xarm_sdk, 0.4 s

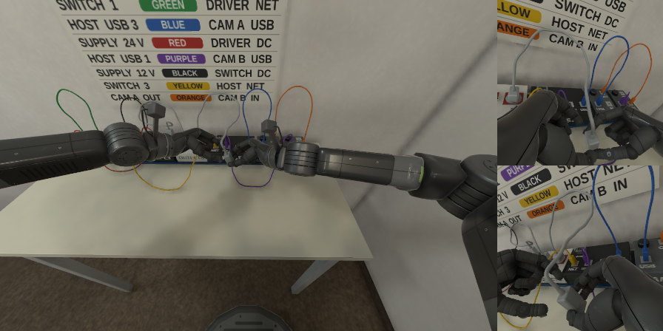R 544 52 119, 1 84 -55, 100 -3 -3, 20, tips 15 27 124, 24 62 126, 6 61 125, -10 43 56, -22 41 51. L 543 89 151, -2 -81 -58, -100 1 2, 26, tips 15 -18 124, 15 -75 125, 7 -44 74, -10 -41 66, -21 -39 60. Base. Head 0 35. Camera 164 1 466, 71 0 -70, 0 -100 0
right.set_servo_cartesian([544.3, 51.7, 119.3, -176.5, -56.7, 85.1])
right.set_gripper_position(173)
right.move_thumb(15.0, 27.2, 124.3)
right.move_index(24.1, 62.1, 126.0)
right.move_middle(5.9, 61.5, 124.7)
right.move_ring(-10.2, 42.9, 56.0)
right.move_little(-21.7, 41.4, 51.1)
left.set_servo_cartesian([543.1, 89.3, 150.8, 178.4, -54.3, -89.1])
left.set_gripper_position(230)
left.move_thumb(14.8, -18.4, 124.4)
left.move_index(14.9, -74.9, 125.3)
left.move_middle(6.6, -43.9, 73.8)
left.move_ring(-9.8, -40.7, 65.6)
left.move_little(-21.0, -38.7, 59.7)
base.move(0.0, 0.0, 0.0)
head.move(0.1, 35.0)

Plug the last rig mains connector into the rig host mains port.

right.set_servo_cartesian([544.4, 51.8, 119.1, -176.3, -56.8, 85.0])
right.set_gripper_position(36)
right.move_thumb(16.4, 43.9, 119.5)
right.move_index(22.9, 54.1, 123.7)
right.move_middle(6.2, 54.9, 122.1)
right.move_ring(-10.5, 42.4, 56.2)
right.move_little(-21.3, 41.4, 51.1)
left.set_servo_cartesian([542.5, 71.3, 140.1, 177.0, -54.5, -88.3])
left.set_gripper_position(232)
left.move_thumb(15.2, -18.2, 124.5)
left.move_index(14.8, -75.3, 125.2)
left.move_middle(6.6, -44.0, 73.3)
left.move_ring(-9.8, -40.7, 65.5)
left.move_little(-20.7, -38.6, 59.8)
base.move(-0.1, 0.3, 0.0)
